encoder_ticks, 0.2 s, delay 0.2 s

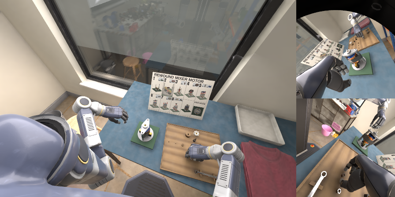R joints 6 0 8 87 36 -98 -106, 329 -163 27, 0 1 -100, -7 100 1, 15, tips 15 26 124, 15 68 125, 6 43 74, -10 40 66, -21 39 59. L joints 48 8 -2 99 52 -114 -89, 350 286 154, 10 -18 -98, -46 87 -21, 19, tips 15 -30 125, 21 -64 125, 4 -65 126, -12 -65 122, -28 -67 109. Torso joints 709. Base. Camera 104 27 765, 60 22 -77, 34 -94 0
2112,2045,2141,3043,2455,927,842,15,15,26,124,15,68,125,6,43,74,-10,40,66,-21,39,59,2594,2134,2025,3176,2641,750,1036,19,15,-30,125,21,-64,125,4,-65,126,-12,-65,122,-28,-67,109,709,0,0,2048

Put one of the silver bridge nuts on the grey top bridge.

2111,2045,2141,3039,2455,931,841,7,15,28,124,15,65,125,6,43,75,-10,41,66,-21,40,59,2594,2135,2025,3175,2641,750,1036,19,15,-30,125,21,-64,125,4,-64,126,-12,-66,122,-27,-67,109,709,0,0,2048
